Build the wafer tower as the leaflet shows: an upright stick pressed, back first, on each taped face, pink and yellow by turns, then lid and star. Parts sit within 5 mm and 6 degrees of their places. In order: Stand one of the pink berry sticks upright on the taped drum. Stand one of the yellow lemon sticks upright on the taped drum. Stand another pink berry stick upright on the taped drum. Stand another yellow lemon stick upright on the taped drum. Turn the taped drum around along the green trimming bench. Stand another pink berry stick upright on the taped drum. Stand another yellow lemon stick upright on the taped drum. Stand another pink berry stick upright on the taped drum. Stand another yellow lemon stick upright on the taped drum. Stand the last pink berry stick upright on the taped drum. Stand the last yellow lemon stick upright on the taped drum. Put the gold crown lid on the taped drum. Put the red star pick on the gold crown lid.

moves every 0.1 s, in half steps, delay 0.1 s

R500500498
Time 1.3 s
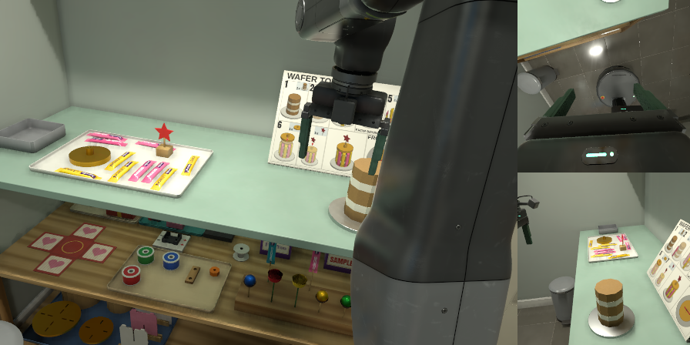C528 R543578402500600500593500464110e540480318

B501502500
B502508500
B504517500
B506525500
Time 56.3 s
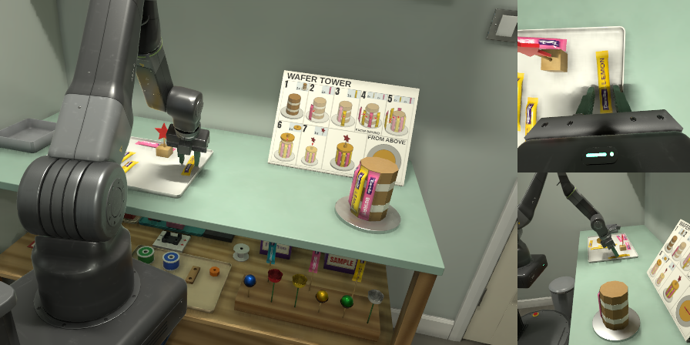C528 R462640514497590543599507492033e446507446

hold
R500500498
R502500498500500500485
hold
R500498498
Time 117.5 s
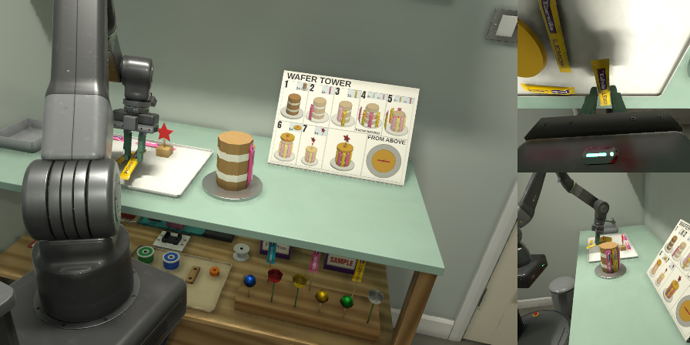C528 R433628488494599488600505494024e430501437

R564472455534486506500
R566474457534486506500
R568476459534486506500
R568478461532488506500
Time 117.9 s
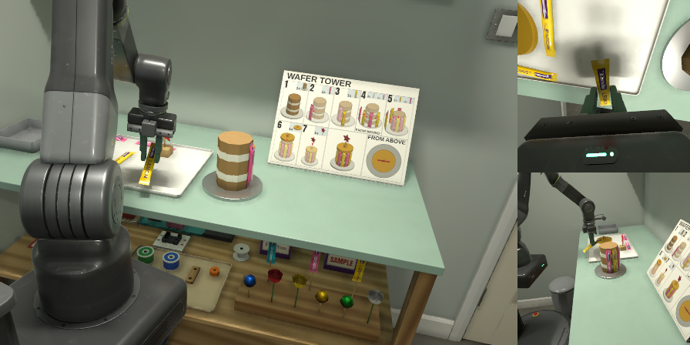C528 R446623480489599510599510505024e440490421

R566482463532488506500
R566486467532488506500
R563488475528488505500
R557490481524488505500
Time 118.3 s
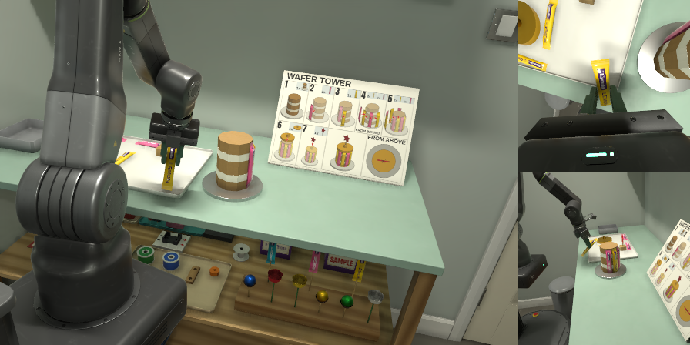C528 R460620473483593532598513516024e449485410

R553492481524490505500
R553494481524490505500
R555496481524490505500
R557496483524488505500
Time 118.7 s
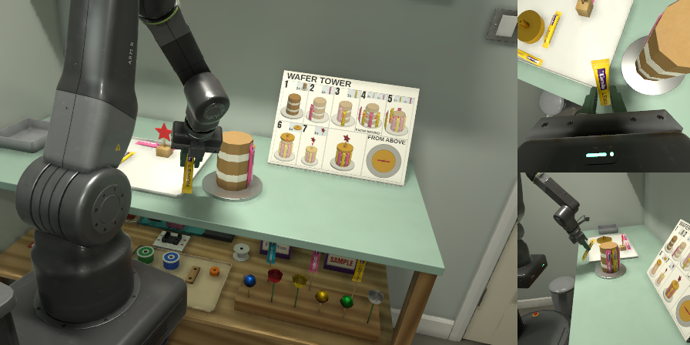C528 R472618470476585547596513526024e459485407

R565496485528486505500
R572496489532486506500
R580496494534486506500
R582498498536486506500
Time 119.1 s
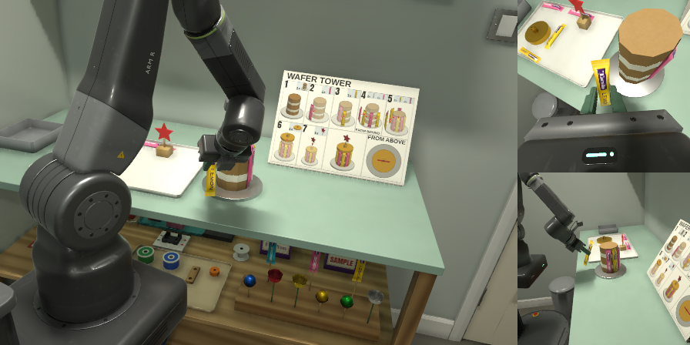C528 R488618467467571562592510538024e477490408

R578502504534486506500
R575504512532488506500
R561508523530488507500
R544514532526490505500
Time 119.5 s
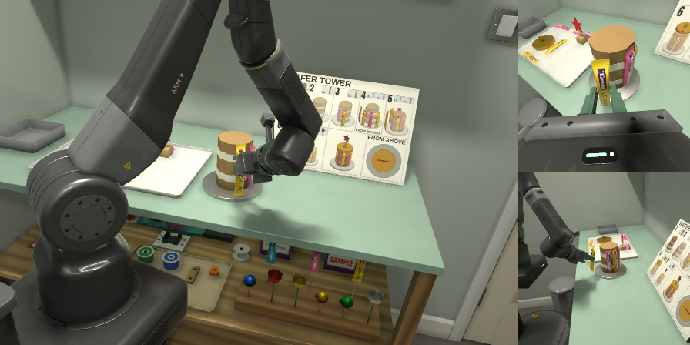C528 R505619470457552574587504549024e498501410

R520518537520494503500
R500516538514496503500
R487510529
R485506517
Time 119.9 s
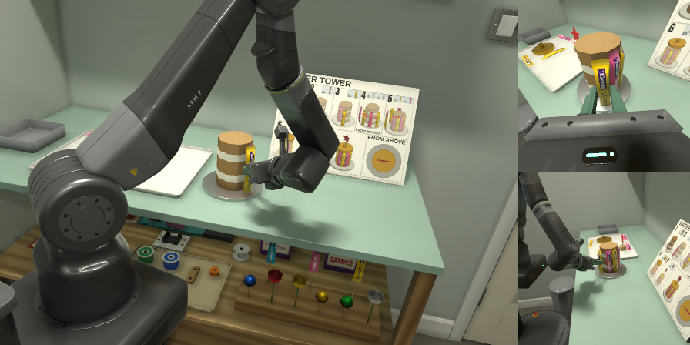C528 R507622478453542577585500552024e505509416

R490502508
R494500504
hold
R498498500
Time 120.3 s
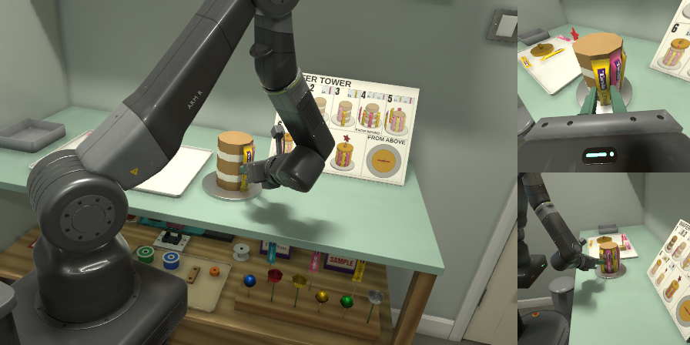C528 R505623479453542577585500552024e504509417

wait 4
R496498498
R494498498
hold
hold
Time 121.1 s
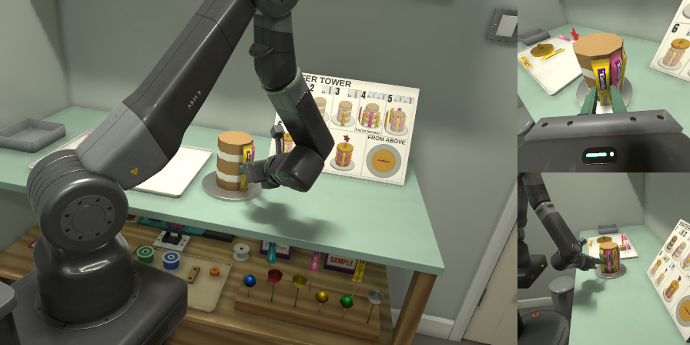C528 R505623479453542577585500552024e504509417

hold
R496498500502504498500
R494498500502508498500
R492500500
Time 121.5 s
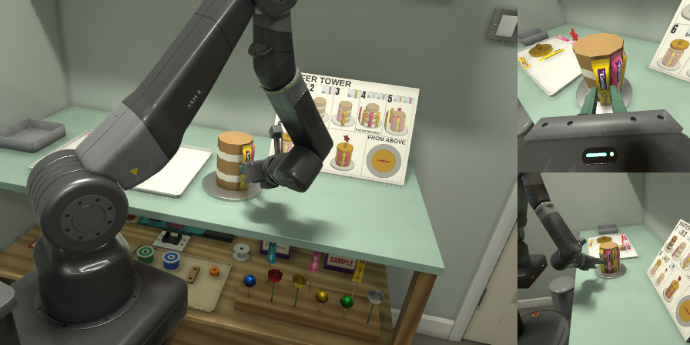C528 R504623480456542579587499549024e504509417

R492500504502502500500
R492500508
R492500508
R492500508
